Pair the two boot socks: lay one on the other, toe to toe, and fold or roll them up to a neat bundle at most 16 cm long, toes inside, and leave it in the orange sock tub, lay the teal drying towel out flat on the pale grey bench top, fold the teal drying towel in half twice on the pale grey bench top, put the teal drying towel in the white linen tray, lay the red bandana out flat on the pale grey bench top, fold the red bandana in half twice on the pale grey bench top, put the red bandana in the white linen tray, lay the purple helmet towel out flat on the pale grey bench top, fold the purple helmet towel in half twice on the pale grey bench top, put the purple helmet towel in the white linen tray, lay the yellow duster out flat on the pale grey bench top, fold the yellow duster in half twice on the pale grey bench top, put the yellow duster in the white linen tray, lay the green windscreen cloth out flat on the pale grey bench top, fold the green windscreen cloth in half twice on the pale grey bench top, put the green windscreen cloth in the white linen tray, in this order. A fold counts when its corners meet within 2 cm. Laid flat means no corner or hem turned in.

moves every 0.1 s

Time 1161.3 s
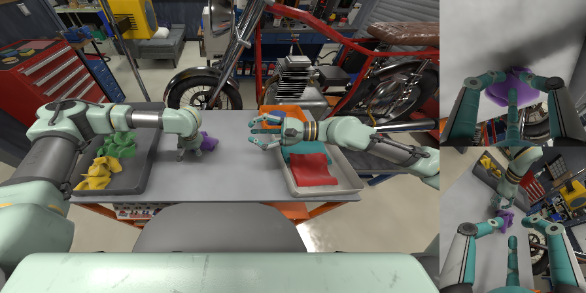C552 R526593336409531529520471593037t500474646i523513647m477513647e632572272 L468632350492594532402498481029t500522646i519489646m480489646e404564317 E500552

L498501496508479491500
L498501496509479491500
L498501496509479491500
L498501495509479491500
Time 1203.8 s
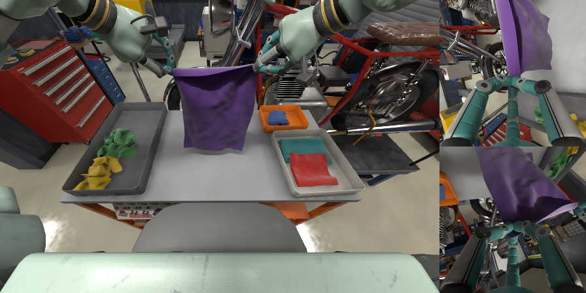C552 R525545350453572550424438518002t500493646i508505646m492505646e609496278 L463546351537576553532543416000t500505645i506497645m491495647e383535302 E500552

R501499499
R502500499
hold
hold
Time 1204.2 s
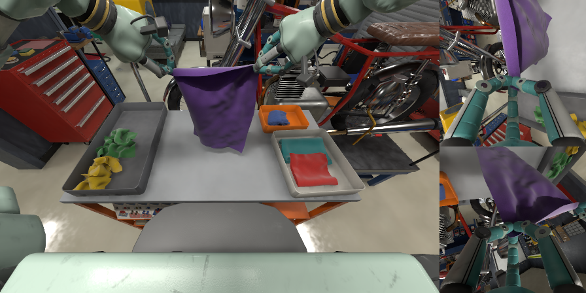C552 R525545350453572550424438518002t500493646i508505646m492506646e609496279 L463546351537576553532543416000t500505645i506497645m491495647e383535302 E500552

hold
hold
R500498499
hold
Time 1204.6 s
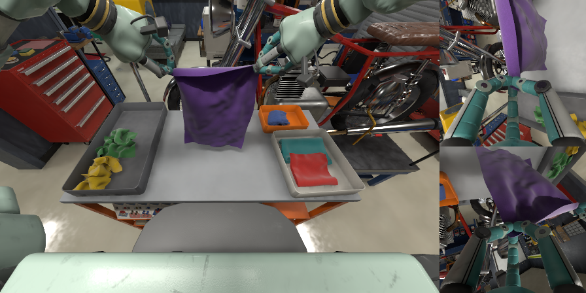C552 R525546350452572550424438518002t500493646i508505646m492506646e609496278 L463546351537576553532543416000t500505645i506497645m491495647e383535302 E500552

hold
hold
hold
hold
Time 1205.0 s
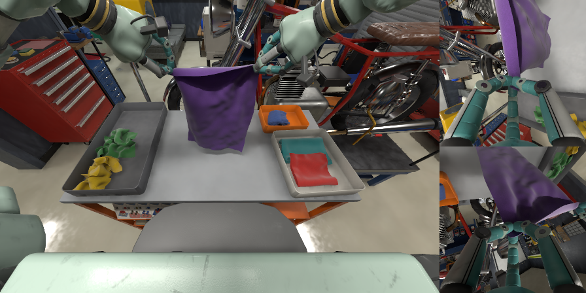C552 R525545351453572550424438518002t500493646i508505646m492506646e609496279 L463546351537576553532543416000t500505645i506497645m491495647e383535302 E500552

hold
hold
hold
hold
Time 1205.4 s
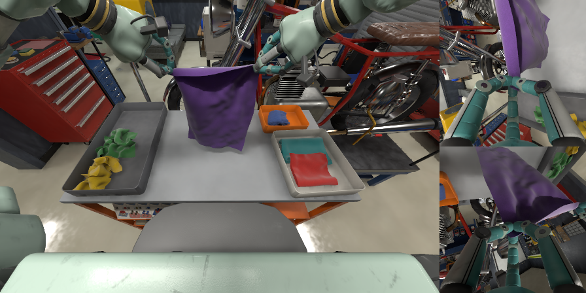C552 R525545351453572550424438518002t500493646i508505646m492506646e609496279 L463546351537576553532543416000t500505645i506497645m491495647e383535302 E500552

R500499507502500500500 L499498507502500500500
R500499517503501500500 L499498516504501501500
R500499530505502500500 L499499530506501501500e510517512
R500500540506503499500 L500499539508501502500e514521516
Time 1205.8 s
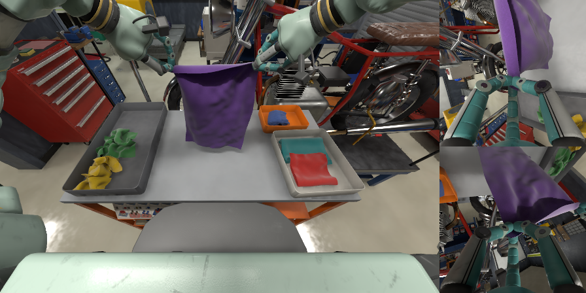C552 R525545355453571552424437517002t500493646i508505646m492506646e608497281 L463545355537575555531546417000t500505645i506497645m491495647e384537304 E500552

R499500546508504499500 L499500546509501502500
R499500548508504499500 L499499549510502502500
R501500548509504500500 L497500550510502502500
R502499548508504500500e482509524 L497500550511502502500
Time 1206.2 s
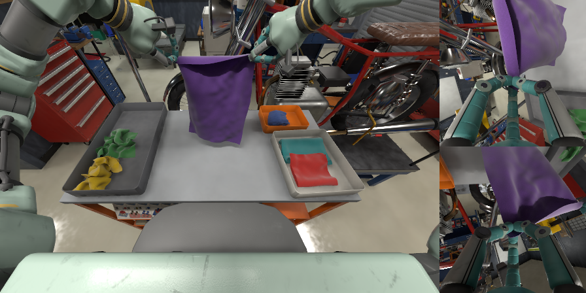C552 R525546371456567560424437515002t500493646i508505646m492506646e603499288 L463546371537570561528555421000t500505645i506497645m491495647e390544309 E500552

R502499548508504500500 L497500550511501502500
R501499549508504500500 L497500550511501502500
R500500550509504499500 L497500550511501501500
R500500550509505500500 L497500550511501501500
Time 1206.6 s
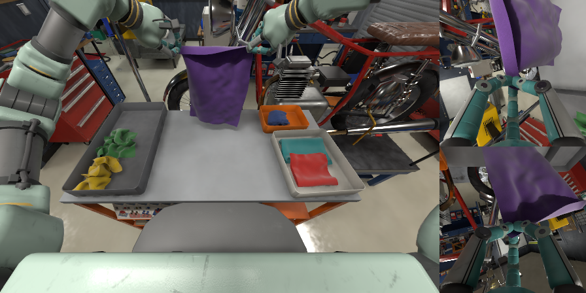C552 R526546388459562567424436512002t500493646i508504646m492506646e597502296 L462546388537563568526564427000t500506645i506497645m491495647e396550313 E500552

R500500549509504500500 L498501549511501501500
R501500548509503500500e477518526 L500502548511501502500
R501500548510502500500 L500502548511500501500
R501500548510501500500 L500502548510500501500
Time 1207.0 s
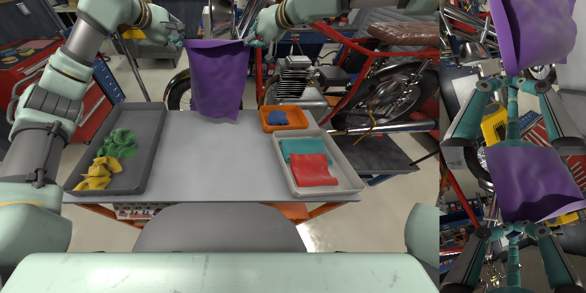C552 R525546402461556573424435509002t500493646i509504646m492506646e590506303 L462546402537557574524571434000t500506645i506497645m491495647e403555317 E500552

R501501549510501500500 L499501548510500500500
R502502549510500500500 L498501548510500500500
R502503550509500500500 L498502549510499500500
R502503549510500501500 L498503549510499500500
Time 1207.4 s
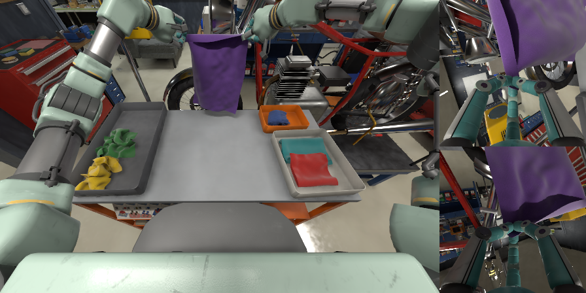C552 R525547419462548579424435503002t500493646i508504646m492506646e583516312 L462547419537549579524577441000t500506645i506497645m491495647e412556321 E500552

R502504549510501501500 L498504549510499500500
R502506547511501501500 L498505548511500501500
R502511544513501500500 L499509544513499501500
R502518538514501500500 L499515539515499500500
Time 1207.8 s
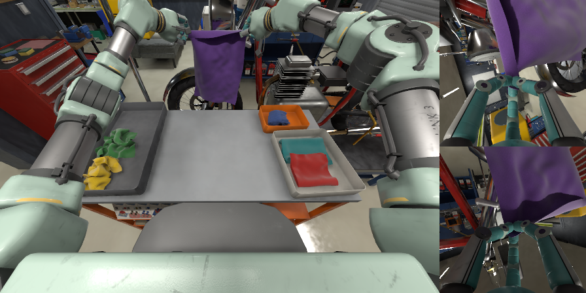C552 R525549437461538584424435495002t500494646i508504646m492507646e572531320 L462549437538539584523584450000t500506645i506497645m491495647e424554324 E500552

R503531526512501500500 L499527527513499500500
R503541513509501501500 L499538515509499500500
R502547503 L499546505506499500500
R501546498504501500500 L499546499
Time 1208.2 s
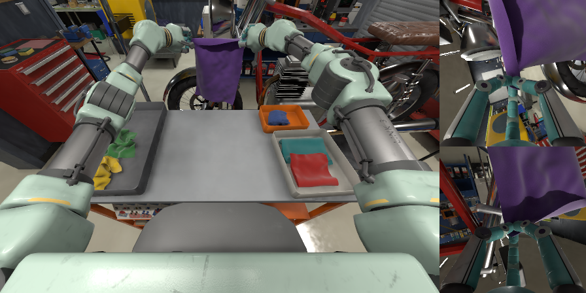C552 R526560445461529587424436488002t500494646i508504646m492507646e565545324 L462560446537530588524589460000t500506645i506497645m491495647e430559324 E500552

R501539495503500500500 L499539497503499500500
R500530494e497522501 L498529496
R500517494 L498517496
R501507494
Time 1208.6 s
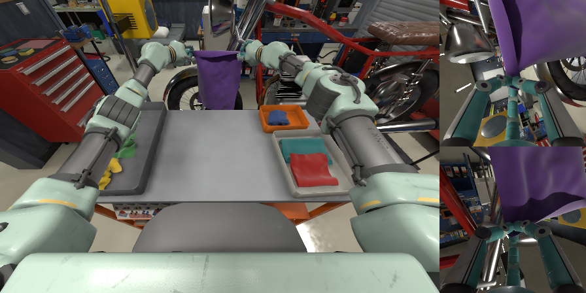C552 R526572446461527588424436486002t500494646i508504646m492507646e565552324 L462572446537528589524590462000t500506645i506497645m491495647e430566324 E500552

hold
hold
hold
hold
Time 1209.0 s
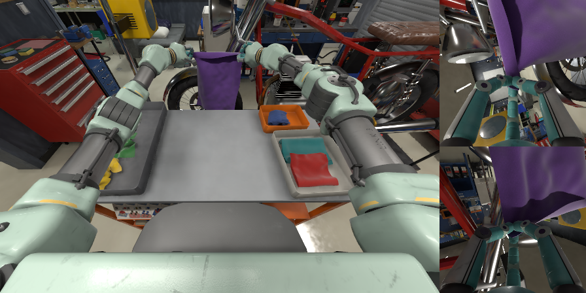C552 R526573446461527588424436486002t500494646i508504646m492507646e565553324 L462573446537528589524590462000t500506645i506497645m490495647e430567324 E500552

hold
hold
hold
hold
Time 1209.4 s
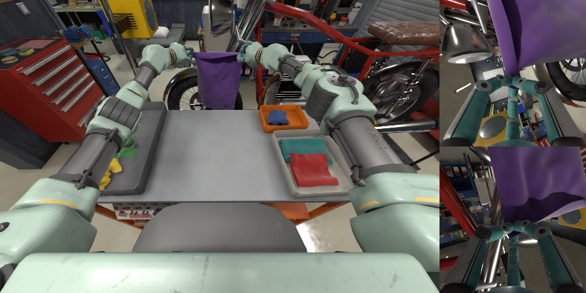C552 R526573446461527588424436486002t500494646i508504646m492507646e565553324 L462573446537528589524590462000t500506645i506497645m490495647e430567324 E500552

hold
hold
hold
hold
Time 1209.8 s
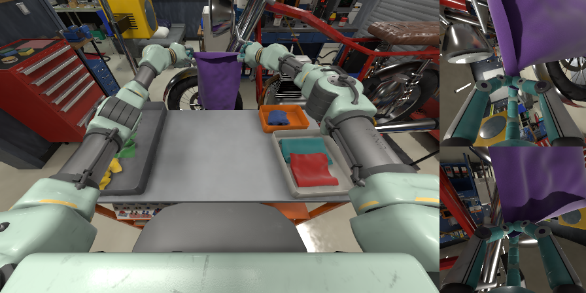C552 R526573446461527588424436486002t500494646i508504646m492507646e565553324 L462573446537528589524590462000t500506645i506497645m490495647e430567324 E500552

hold
hold
hold
hold
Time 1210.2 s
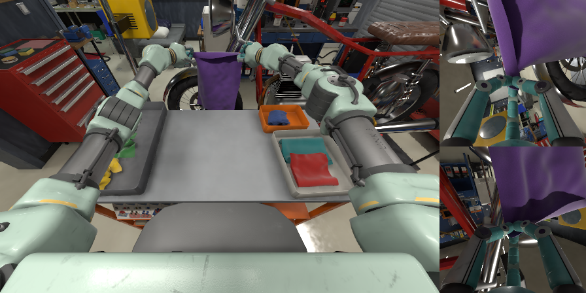C552 R526573446461527588424436486002t500494646i508504646m492507646e565553324 L462573446537528589524590462000t500506645i506497645m490495647e430567324 E500552

hold
hold
hold
hold
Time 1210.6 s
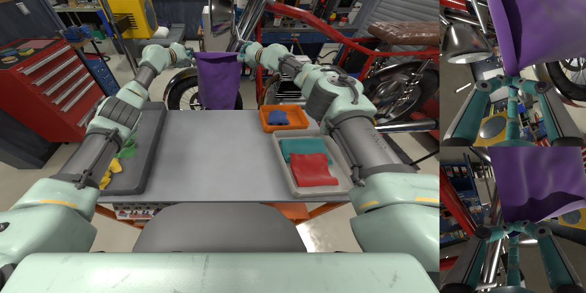C552 R526573446461527588424436486002t500494646i508504646m492507646e565553324 L462573446537528589524590462000t500506645i506497645m490495647e430567324 E500552

hold
hold
hold
hold
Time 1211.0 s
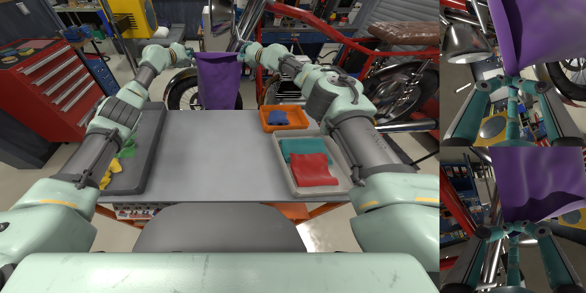C552 R526573446461527588424436486002t500494646i508504646m492507646e565553324 L462573446537528589524590462000t500506645i506497645m490495647e430567324 E500552

hold
hold
hold
hold
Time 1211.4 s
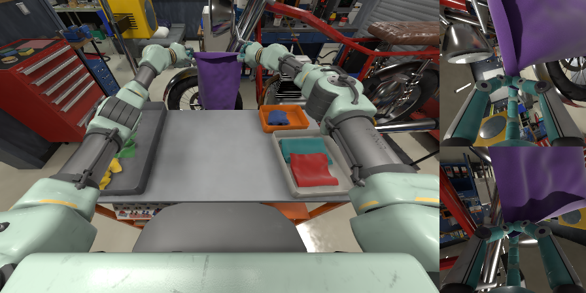C552 R526573446461527588424436486002t500494646i508504646m492507646e565553324 L462573446537528589524590462000t500506645i506497645m490495647e430567324 E500552

hold
hold
hold
R500497494 L499497495
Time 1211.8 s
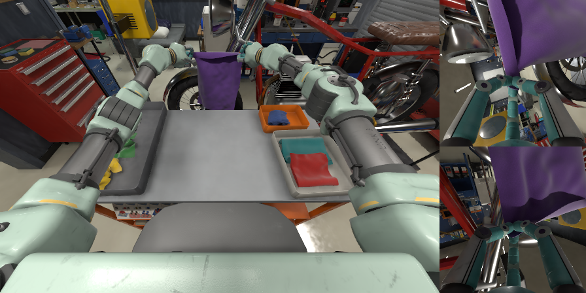C552 R526573446461527588424436486002t500494646i508504646m492507646e565553324 L462573446537528589524590462000t500506645i506497645m490495647e430567324 E500552

R500504494 L499504495
R500514493 L499513495500500500500
R500527493499501500500 L499526493499500500500
R500534491498501500500 L500534490498500500500
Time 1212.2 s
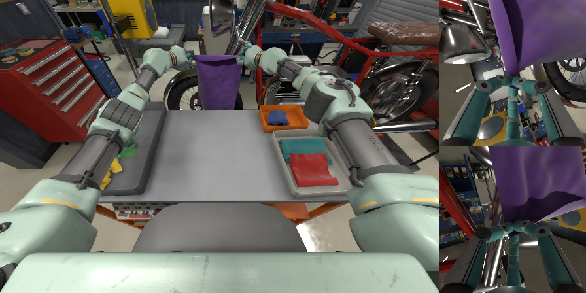C552 R526576446461527588424436487001t500494646i508504646m492507646e564555324 L462576446537528589524590462000t500506645i506497645m491495647e431569323 E500552

R500533485495501500500 L500535484495500500500
R500527477494500500500e520497497 L499528478494500500500
R500518473493500500500e524483497 L499518474493500500500
R501510472494500500500 L500509474494500499500
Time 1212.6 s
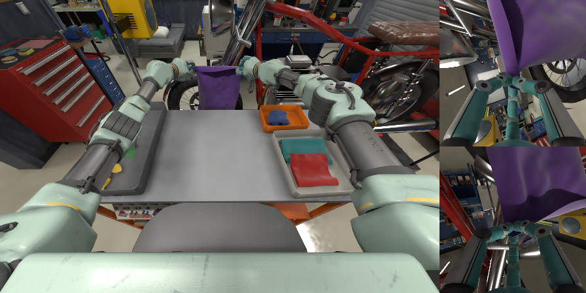C552 R526587443462532587424436490001t500494646i508504646m492507646e569556323 L462588442537533587523588458000t500506645i506497645m491495647e426577320 E500552

R500506472495500501500 L500502476
R501503474496500501500 L500499478497500499500e485508493
R501502475496500501500 L499499479497500500500
R501501474496501500500 L500499477496500500500
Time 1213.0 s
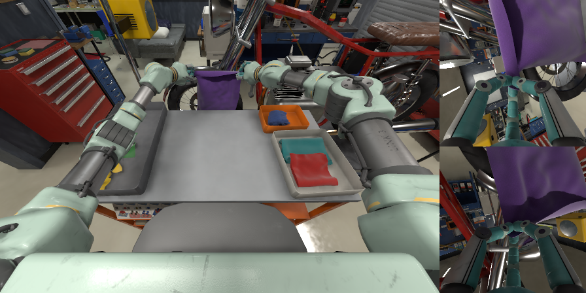C552 R526591436461537585424435494001t500494646i508504646m492507646e576553322 L462590435537537585524585453000t500506645i506497645m491495647e420582318 E500552

R501501467495500500500 L500500469495500500500
R500503458494500500500 L499501460493500500500
R501504452493500500500 L498504454492499500500
R500506450491501499500 L498506452491499500500
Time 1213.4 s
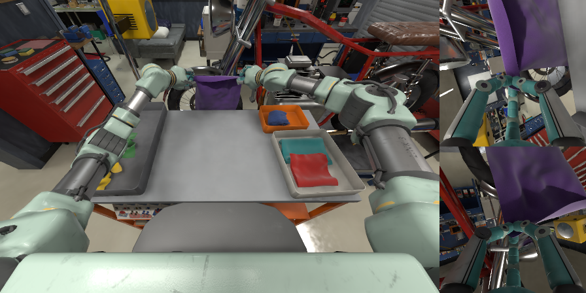C552 R526592427462541583424435498001t500494646i508504646m492507646e587556318 L462592426537542583524582448000t500506645i506497645m491495647e413587313 E500552

R500509451491501499500 L499510453491499500500
R500512454490501499500 L499513454490499501500
R500515455490501499500 L500515455490499501500
R500517455490501499500 L500516456490499501500
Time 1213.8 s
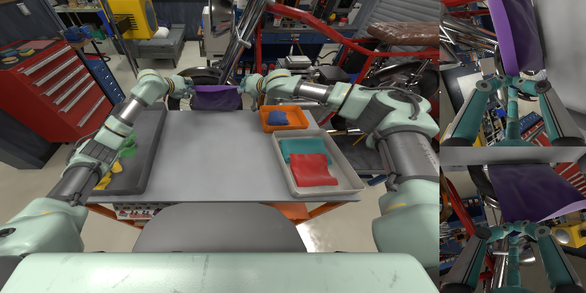C552 R525596410463551578424435506001t500494646i508504646m492507646e596556314 L462596410535551578524576440000t500506645i506497645m490495647e406592308 E500552

R500518454490501499500 L501517455490499500500
R499518454490501499500 L500517455490499500500
R500518454490501499500 L500518454490499501500
R500518454490501499500e511499493 L500518455490499501500
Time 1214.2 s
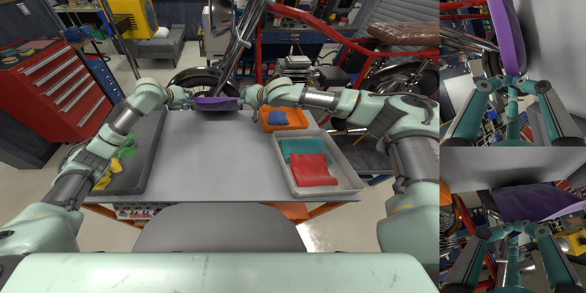C552 R525603396465559573423437514001t500494646i508504646m492507646e601557311 L462603396534559573524569432000t500506645i506497645m490495647e400595303 E500552

R501519455491501499500e512499492 L500518455490499501500
R501519456491501499500 L500517456491499501500
R501519457491501499500 L500517456491499501500
R501519458491500499500 L500518456491500501500
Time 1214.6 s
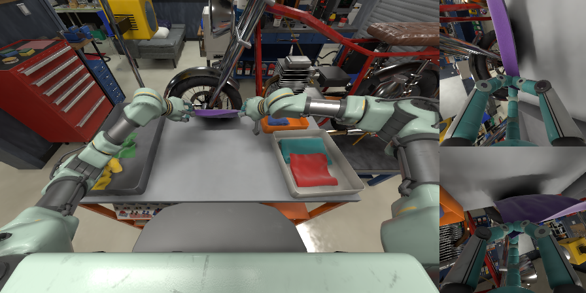C552 R525610382466566567423440521001t500494646i508504646m492507646e605558308 L462609382533567567525563426000t500506645i506497645m490495647e395597298 E500552

R501519458491500499500 L500520456491500501500
R502518458491500499500 L500520457491500501500
R502518457491501499500 L501519457491499501500
R502518457491501499500 L500519457491499501500
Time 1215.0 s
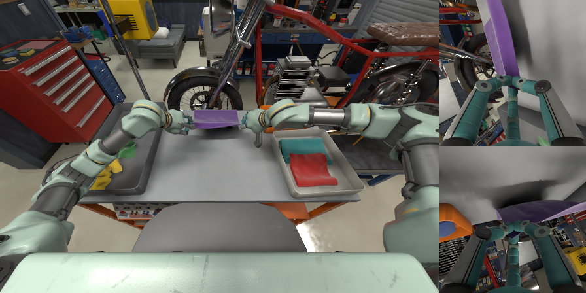C552 R526616368467573560422443527001t500494646i508504646m492507646e608559306 L462617368532573560524555420000t500506645i506497645m490495647e391599294 E500552

R501519457492501499500 L501519457491499501500
R501520457492500499500 L500520457491499501500
R501519457492501499500 L501519457491499501500
R502519457491501499500 L500519457491500501500
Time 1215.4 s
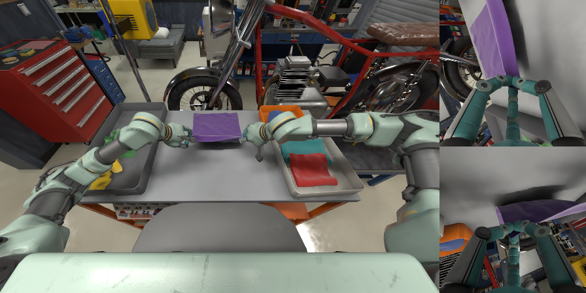C552 R526622356468578554422446532001t500494646i508504646m492507646e610562304 L462623356531578554525548416000t500506645i506497645m490495647e388600290 E500552

R501519457491501499500 L500519457492500501500
R501520457492500499500e501507498 L499519457492500501500
R499520457492500498500e499508500 L500520457492499502500
R499520456492500498500e498510500 L500519458492499502500
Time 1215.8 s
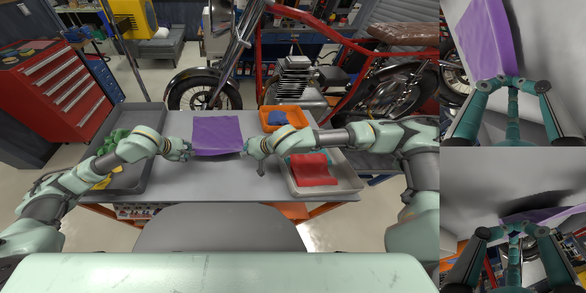C552 R526630341469583546422450538001t500494646i508504646m492507646e611564303 L462630341529584546525540412000t500506645i506497645m490495647e384601285 E500552

R499519456492501498500e498511500 L500519457492499502500
R500518456492501499500 L500519456492499501500
R501518457492501499500 L500520456491499501500
R501518458491501498500 L500520457491500501500
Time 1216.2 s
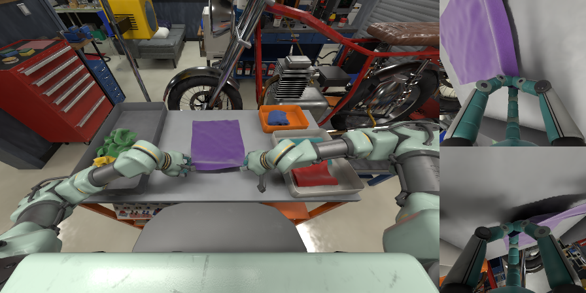C552 R526635329471587539422455542001t500494646i508503646m492507646e611568302 L462636329528587540525533409000t500506645i506497645m490495647e383603281 E500552

R501519458490501498500 L500519458489500502500
R500519460489500498500 L500517461489500502500
R500516467491500499500 L501513467490500502500
R500512475493500499500 L501509475493500501500
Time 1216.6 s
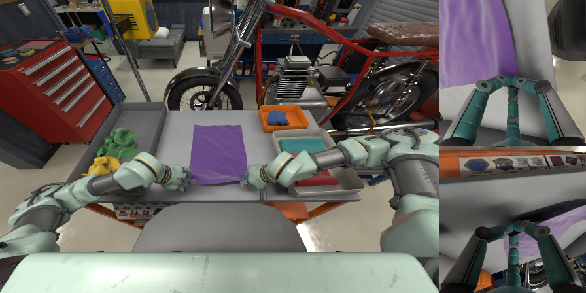C552 R526643314473592529421462548001t500494645i508503646m492507646e610573302 L462643314526592528525522406000t500506645i506497645m490495647e382605278 E500552

R501506485 L501505485496500501500
hold
R500499497499500500500
hold
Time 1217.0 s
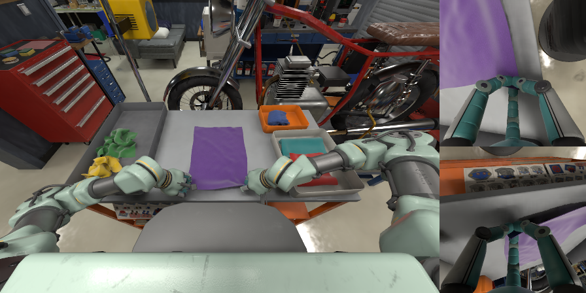C552 R526645310474593526421464549001t500494645i508503646m492507646e609574302 L462644311525593525525519405000t500506645i506497645m490495647e382605278 E500552

hold
hold
R501500497502495502500 L499500495500501495500
R502501495505489504500 L498501492500503489500
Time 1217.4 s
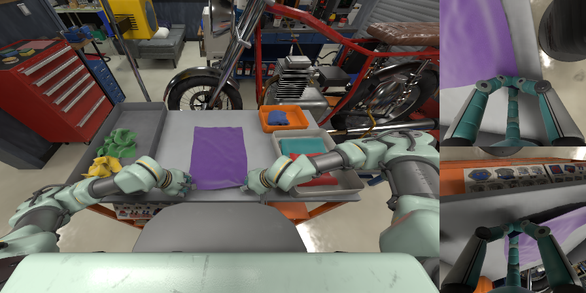C552 R526645310473593525421464549001t500494646i508503646m492507646e609574302 L463644310526593525525519405000t500506645i506497645m490495647e382605277 E500552

R503502492507485506500 L496503489500504485500
R504503492508483507500 L496503489500505483500
R504503491508483507500 L496503489501505483500
R504503493507484507500 L497503490501504483500
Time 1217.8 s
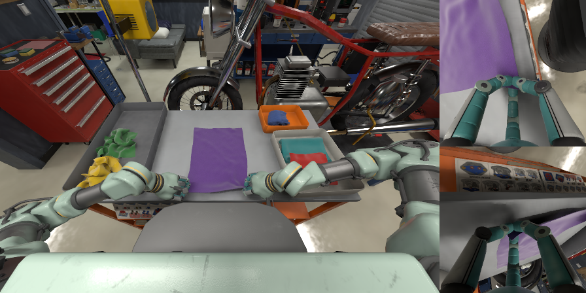C552 R527646309462589527416455531001t500494645i508503646m492507646e616576295 L462646307543587523523514404000t500506645i506497645m490495647e374604265 E500552

R503502494505488505500 L498501493501503488500
hold
L499499498
hold
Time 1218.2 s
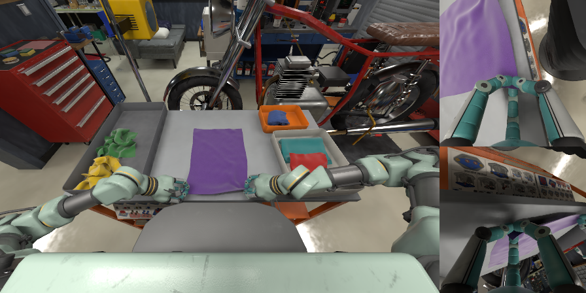C552 R527646307456586526416450520001t500494645i508503646m492507646e620576291 L462646306552582522522512403000t500506645i506497645m490495647e370602259 E500552

R500499499
hold
Rt500486501i508506500m492502500 Lt500514502i511494502m494495499
Rt500478501i514510500m485505500 Lt500522502i517490502m488492499
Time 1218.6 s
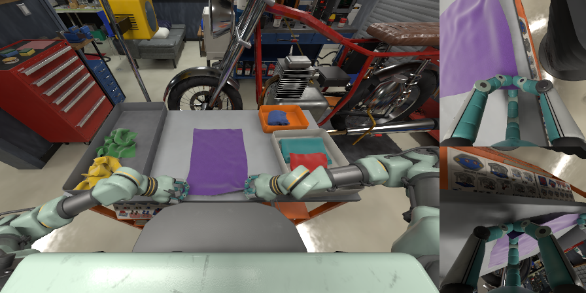C552 R527646307456586526416450520008t500488646i510505645m490507646e620577290 L462647306552582522522512403008t500512646i510495646m489494646e370602259 E500552

Rt500477500i516511500m484506500 Lt500523501i518489501m486491498
Rt500492500i508505501m492504501 Lt500509500i508495500m492495500
Rt500501501i502501501m499501501 Lt500499500i501499500m498499501
Ri498499501 Lt500495500
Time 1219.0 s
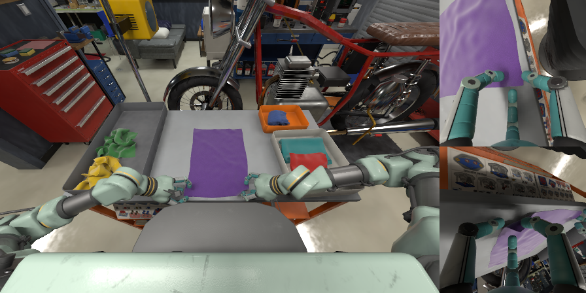C552 R527646307456586526416450520034t500475646i522513646m478512647e620576290 L462646306552582522522512403035t500526647i522487646m478487646e370602259 E500552

Rt500503501 Li498501500m502501501
Ri499499500
hold
hold
Rt500499500
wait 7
R500499500 L501499499
hold
hold
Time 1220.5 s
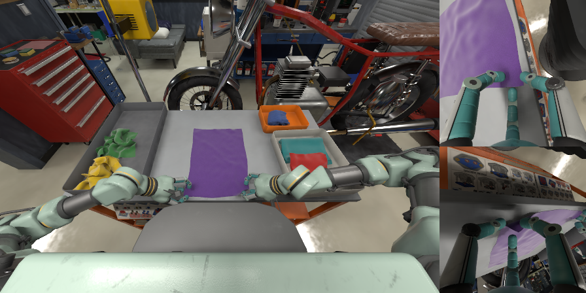C552 R527646308456586526416450520030t500477647i520512647m480511647e620576290 L462646306552582522522512403030t500523646i520488646m480488647e370602259 E500552

hold
R503499496498500500500 L497498499499500500500
R507498493496500501500 L492497498498500500500
R513495491492501500500 L486495496496501501500
R517491492489503500500 L482492496495502503500
